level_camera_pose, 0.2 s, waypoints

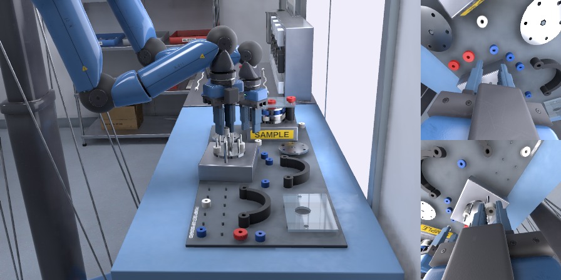R 18 395 1083, 0 100 -1, -85 -1 -53, 21. L 101 463 1273, 0 100 0, 69 0 -72, 32. Base. Camera 560, -2 37 93, 100 5 0
R505599521500600499415499447021 L525616568500600500569500428032 B500500500

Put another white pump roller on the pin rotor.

R506600532500600500406500467013 L529621576501600500589499455032
